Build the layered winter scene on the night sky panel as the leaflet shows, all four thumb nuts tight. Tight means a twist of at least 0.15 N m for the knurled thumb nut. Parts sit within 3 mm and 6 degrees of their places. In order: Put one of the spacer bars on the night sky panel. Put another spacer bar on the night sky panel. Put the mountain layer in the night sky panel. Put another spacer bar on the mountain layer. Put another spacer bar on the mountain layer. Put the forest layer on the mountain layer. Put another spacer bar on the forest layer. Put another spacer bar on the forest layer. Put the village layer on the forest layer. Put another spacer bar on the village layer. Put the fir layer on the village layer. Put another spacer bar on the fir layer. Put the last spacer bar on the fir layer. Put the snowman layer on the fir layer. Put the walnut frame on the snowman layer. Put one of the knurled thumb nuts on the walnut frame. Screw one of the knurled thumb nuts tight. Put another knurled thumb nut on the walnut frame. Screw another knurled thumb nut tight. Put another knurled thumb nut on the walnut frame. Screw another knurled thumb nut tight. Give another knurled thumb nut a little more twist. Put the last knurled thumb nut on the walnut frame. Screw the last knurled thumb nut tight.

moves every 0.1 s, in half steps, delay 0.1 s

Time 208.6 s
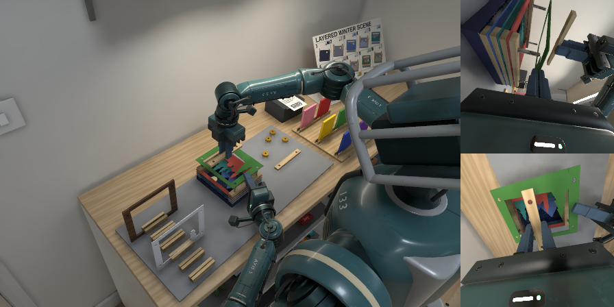C543 R502687447499600500570501429017e576625459 L518696435472500596500400500001e503704314

L500508500
L500508500
L500506500
L500506500
L500508500
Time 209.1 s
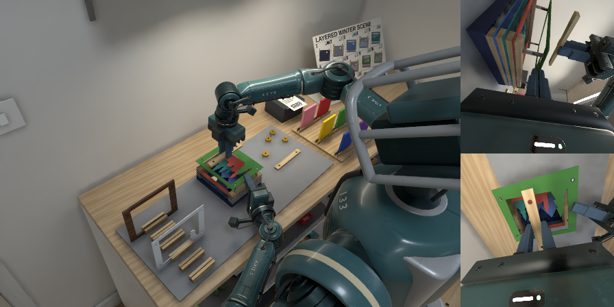C543 R502687447499600500570501429017e576625459 L518698435472500596500400500001e503704314

hold
hold
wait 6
L500502500
L500506500500500498500
L500508500497500497500
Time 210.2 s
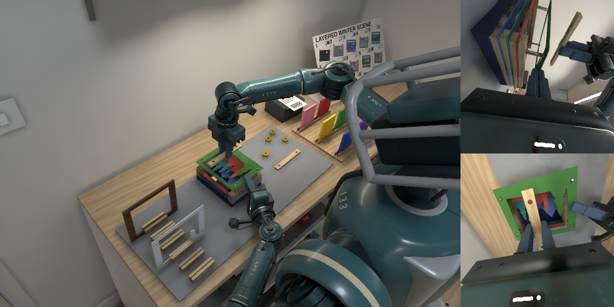C543 R502687447499600500570501429017e576625459 L518699436472500596500400500001e504705314

L500508500495500495500
L500508500
hold
hold
hold
